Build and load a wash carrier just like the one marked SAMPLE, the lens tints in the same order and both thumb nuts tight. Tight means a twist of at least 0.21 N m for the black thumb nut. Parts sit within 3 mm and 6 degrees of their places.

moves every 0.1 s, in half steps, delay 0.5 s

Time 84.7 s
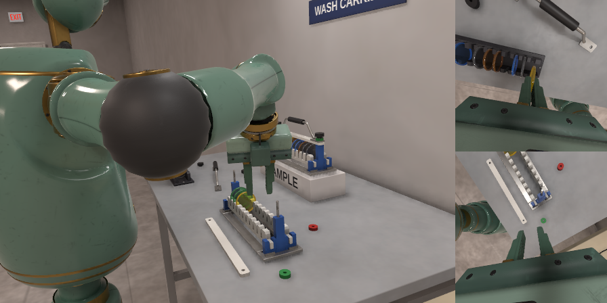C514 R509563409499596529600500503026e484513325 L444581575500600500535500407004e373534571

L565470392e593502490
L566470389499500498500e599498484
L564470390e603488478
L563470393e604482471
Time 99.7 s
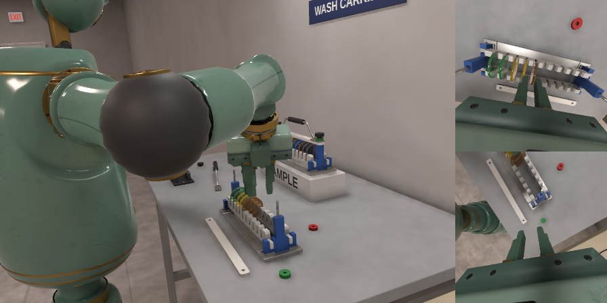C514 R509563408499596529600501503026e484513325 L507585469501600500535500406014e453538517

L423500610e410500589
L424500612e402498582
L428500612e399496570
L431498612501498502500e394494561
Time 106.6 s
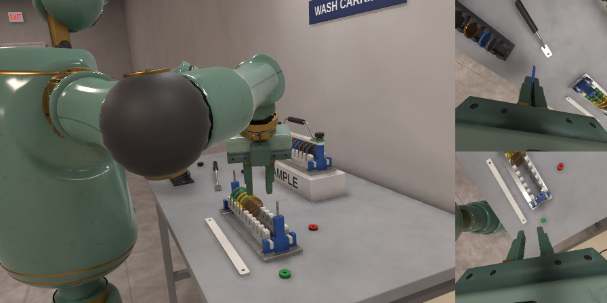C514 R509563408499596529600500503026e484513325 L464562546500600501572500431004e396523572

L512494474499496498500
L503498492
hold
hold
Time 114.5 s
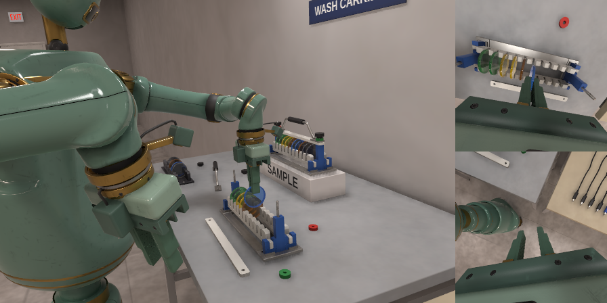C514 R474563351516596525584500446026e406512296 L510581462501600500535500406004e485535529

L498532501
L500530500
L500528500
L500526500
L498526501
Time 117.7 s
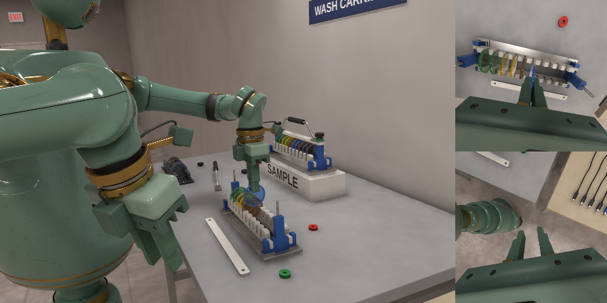C514 R474563351516596525584500446026e406512296 L510581462500600499534499406004e486534529

L500528500
L500526500
L500520500
L498512501e495516498
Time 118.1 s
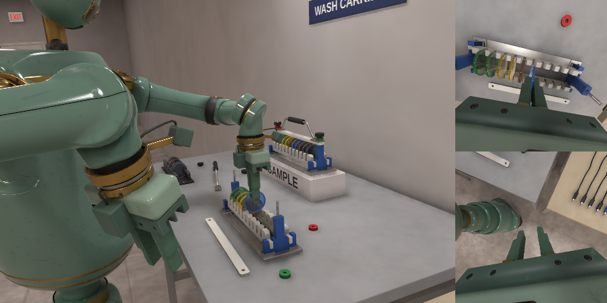C514 R474563351516596525584500446026e406512296 L510585462500600500535500406004e485537529

hold
hold
hold
L497494499
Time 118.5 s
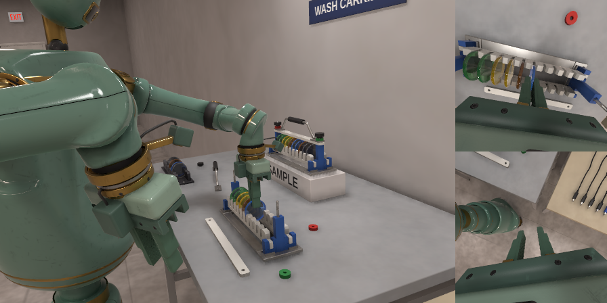C514 R474563351516596525584500446026e406512296 L510592462501600500535500406004e484541529

L497476499
L498460501
L498456501
L500458500
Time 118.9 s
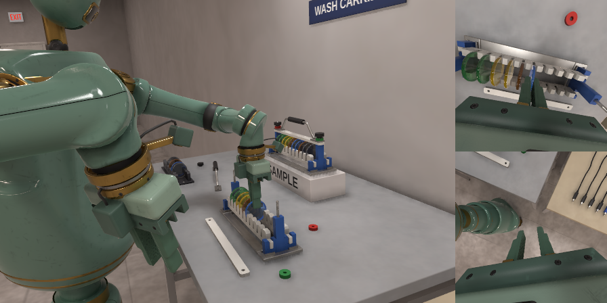C514 R474563351516596525584500446026e406513296 L511592462501600500535500406004e483542528

L501466502
L501480502
hold
hold
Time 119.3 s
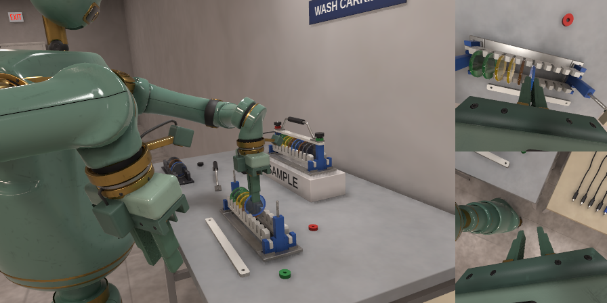C514 R474563351516596525584500446026e406513296 L510586462501600500535500406004e484539529

hold
L499510498
L499524498
L500530500
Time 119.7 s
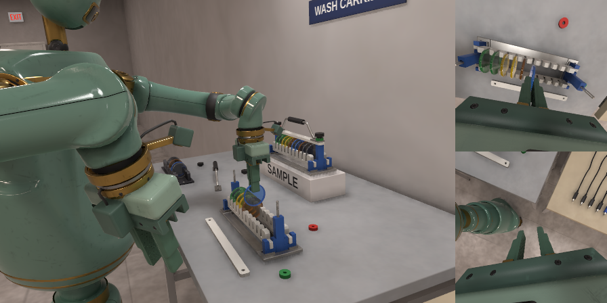C514 R474563351516596525584500446026e406513296 L510581462501600500535500406004e486534529

L500528500
L500526500
L498526501e492524497
L498524501e492524497
L500520500500500500500
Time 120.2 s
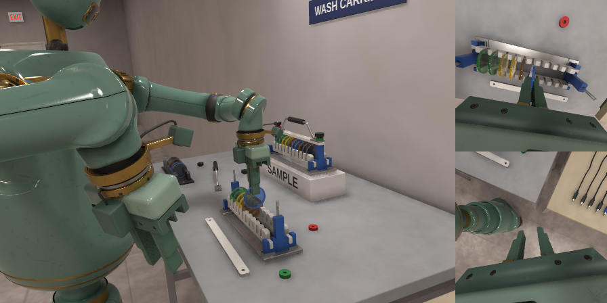C514 R474563351516596525584500446026e406513296 L510583461501600500535500406004e486535529

L500512500
hold
hold
L498502501500500500515
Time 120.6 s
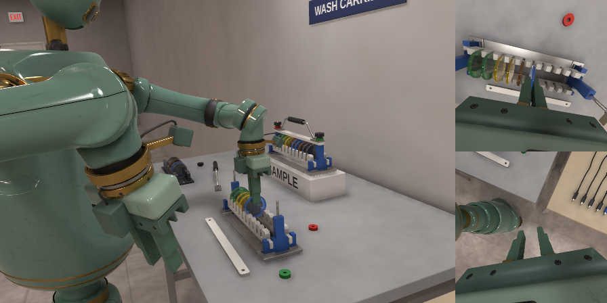C514 R474563351516596525584500446026e406513296 L510589462500600500535500406004e484540529

L498502501500500500510
L500500500
hold
L500486500
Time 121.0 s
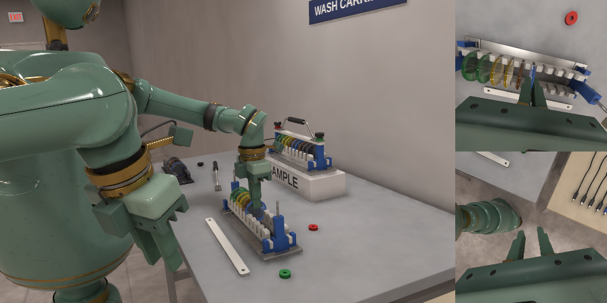C514 R474563351516596525584500446026e406513296 L511592462500600500535500406004e483542528

L500464500
L497440504
L492424511
L481422534
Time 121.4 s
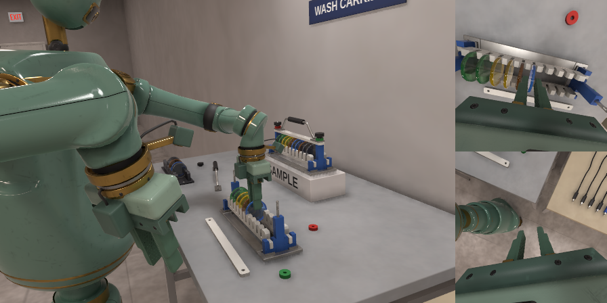C514 R474563351516596525584500446026e406513296 L511592462500600500535500406014e483542528

L464430567501500502500e476450563
L448450593e450466587
L440474608e428476598
L438494613e409486601
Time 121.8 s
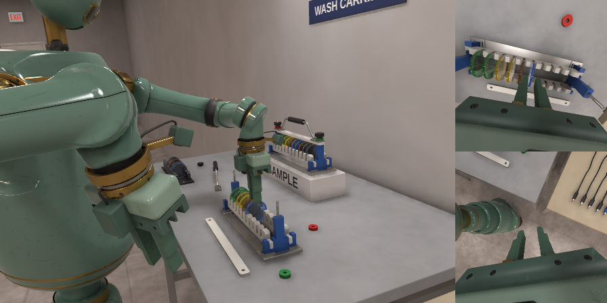C514 R474563351516596525584500446026e406513296 L510585462501600500535500406014e485537529

L436506614
L433512613
L433514613
L434514615
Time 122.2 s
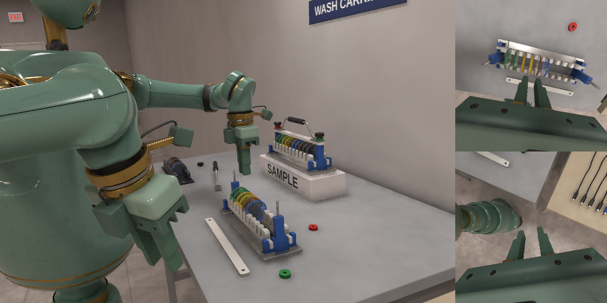C514 R474563351516596525584501446026e406513296 L503571474501600500535500406014e480527542

L434514615501498502500
L436514614
L435514612501500502500
L437512612e367432492
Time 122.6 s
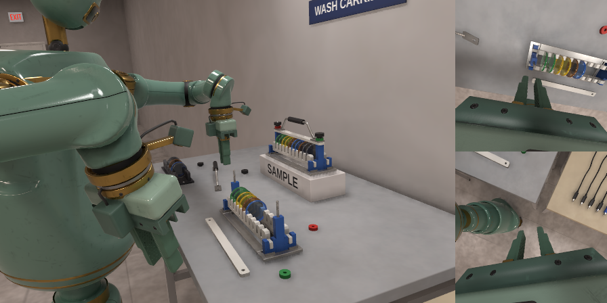C514 R474563351516596525584501446026e406513296 L490571498501600500535499406014e458524562

L437512612e377448481
L437514612e388462473
L436514614e402474468
L438512613e417484468
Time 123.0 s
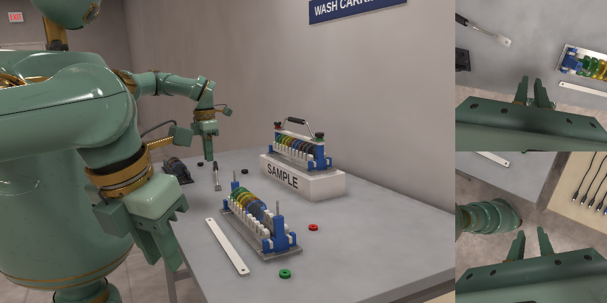C514 R474563351516596525584501446026e406513296 L476574522501600500536500407014e426511573

L438512613501500502500e432494471
L438514609e446502476
L441512605e457508481
L450510589e471510487
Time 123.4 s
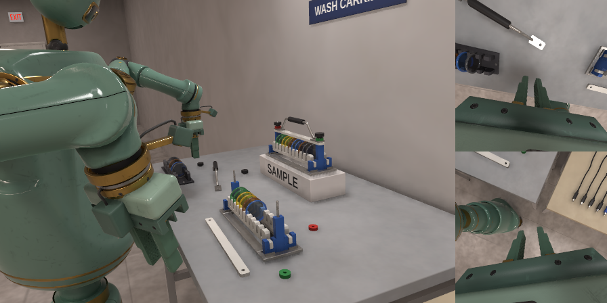C514 R474563351516596525584501446026e406512296 L463577546501600500536500407014e399499570

L462508568
L478504542
L493500517
hold
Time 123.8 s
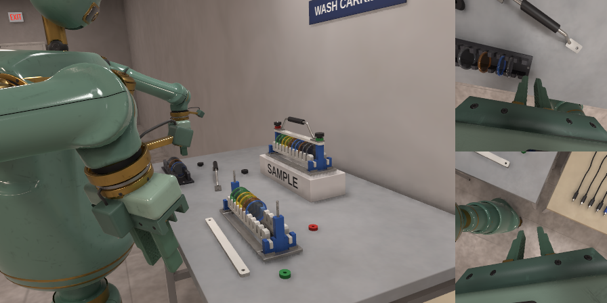C514 R474563351516596525584500446026e406513296 L449580570500600499536499407014e383497563

hold
hold
hold
L503500501
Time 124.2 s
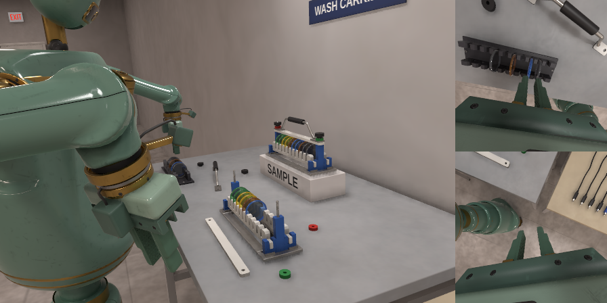C514 R474563351516596525584500446026e406512296 L441582585500600500536500407014e379499561

hold
hold
hold
L500518500499500498500
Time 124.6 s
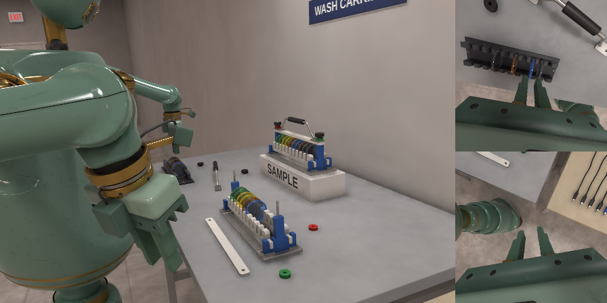C514 R474563351516596525584500446026e406512296 L440582585500600500536500407014e379499561

L500540500
L500550500e506526508
L500550500
L499546498
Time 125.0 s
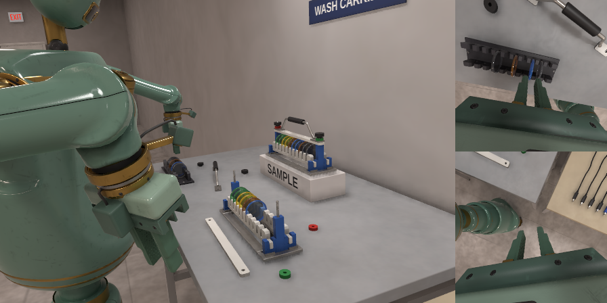C514 R474563351516596525584500446026e406512296 L441582585500600500536500407014e379499561

L499536498
L498520501
hold
hold
